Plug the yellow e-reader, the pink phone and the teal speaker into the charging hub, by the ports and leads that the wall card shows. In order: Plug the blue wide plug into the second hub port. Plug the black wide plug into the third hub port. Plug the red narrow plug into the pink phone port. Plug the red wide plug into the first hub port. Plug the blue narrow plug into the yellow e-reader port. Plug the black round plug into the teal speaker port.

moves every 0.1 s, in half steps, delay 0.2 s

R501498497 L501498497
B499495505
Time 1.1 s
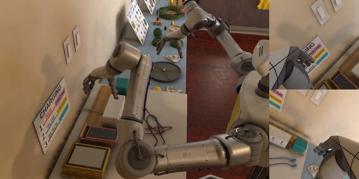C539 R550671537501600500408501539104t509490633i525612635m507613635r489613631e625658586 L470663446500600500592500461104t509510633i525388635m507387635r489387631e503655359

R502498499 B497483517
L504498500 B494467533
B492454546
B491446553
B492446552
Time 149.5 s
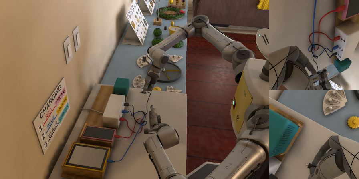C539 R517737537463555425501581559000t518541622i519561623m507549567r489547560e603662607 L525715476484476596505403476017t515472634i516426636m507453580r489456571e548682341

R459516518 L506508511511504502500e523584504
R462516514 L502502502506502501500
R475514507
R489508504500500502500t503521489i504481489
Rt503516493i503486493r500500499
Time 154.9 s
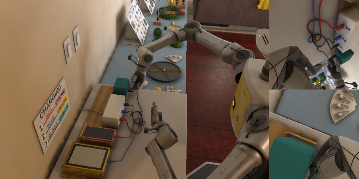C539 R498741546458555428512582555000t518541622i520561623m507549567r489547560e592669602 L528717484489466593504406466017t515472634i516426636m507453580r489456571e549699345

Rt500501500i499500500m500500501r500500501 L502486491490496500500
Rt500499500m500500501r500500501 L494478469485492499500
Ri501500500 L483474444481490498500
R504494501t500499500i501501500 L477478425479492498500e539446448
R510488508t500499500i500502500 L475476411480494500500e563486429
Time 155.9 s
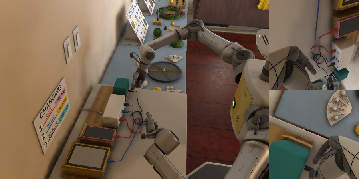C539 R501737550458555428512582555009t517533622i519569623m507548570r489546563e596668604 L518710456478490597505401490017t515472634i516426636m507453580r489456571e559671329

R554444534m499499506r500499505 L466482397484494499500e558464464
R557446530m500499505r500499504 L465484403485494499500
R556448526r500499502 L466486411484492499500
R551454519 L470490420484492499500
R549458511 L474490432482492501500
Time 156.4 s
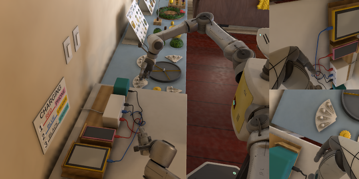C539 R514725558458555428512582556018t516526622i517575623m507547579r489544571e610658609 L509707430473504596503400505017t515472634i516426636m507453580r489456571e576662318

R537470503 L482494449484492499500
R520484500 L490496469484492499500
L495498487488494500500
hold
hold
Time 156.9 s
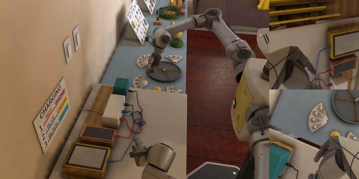C539 R522718560458555428512582556019t516526622i517575623m507547580r489543571e620653611 L503706416467518593502402520017t515472634i516426636m507453580r489456571e581655316

L504498499
hold
hold
hold
hold
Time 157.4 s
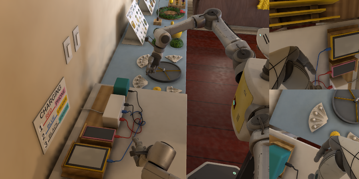C539 R522718560458555428512582555019t516526622i517575623m507547580r489543571e620653611 L503706416466519592502402521017t515472634i516426636m507453580r489456571e581655317

hold
hold
hold
hold
hold
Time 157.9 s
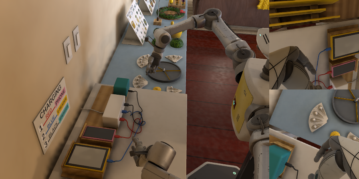C539 R522718560458555428512582555019t516526622i517575623m507547580r489543571e620653611 L503706416466519592502402521017t515472634i516426636m507453580r489456571e581655317

hold
hold
hold
hold
hold
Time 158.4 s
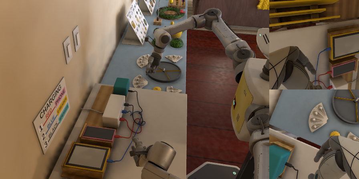C539 R522718560458555428512582555019t516526622i517575623m507547580r489543571e620653611 L503706416466519592502402521017t515472634i516426636m507453580r489456571e581655317

done
